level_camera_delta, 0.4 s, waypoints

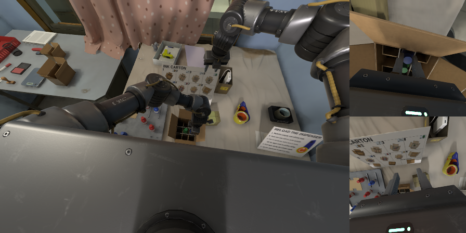R 202 484 511, 4 97 25, 100 -3 -3, 46. L 127 765 249, 0 100 0, -14 0 -99, 22. Base. Camera 873, 0 91 42, 100 0 0

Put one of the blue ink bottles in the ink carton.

R500499500 L500514500501501500478 B500500500
